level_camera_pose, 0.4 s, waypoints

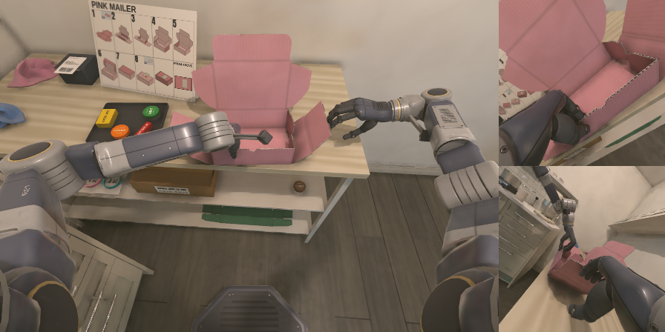R 268 499 472, -58 82 5, -81 -58 7, 59, tips 15 10 125, 21 84 125, 3 85 125, -13 83 121, -28 85 109. L -46 538 422, 0 100 0, -7 0 -100, 0, tips 16 -37 124, 21 -49 125, 4 -48 125, -12 -47 121, -27 -49 109. Base. Head 0 55. Camera 595, 0 82 57, 100 0 0
R567625368442582505419442507059t500500500i500500500m500500500r500500500l500500500 L488634355500600500493500400000t500500500i500500500m500500500r500500500l500500500 B500500500 E500500

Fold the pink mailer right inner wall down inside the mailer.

R552623368435576505425434506059m501499501 L488635356500600500493500400000t504466483i497519491m502508496r501503499 E503499
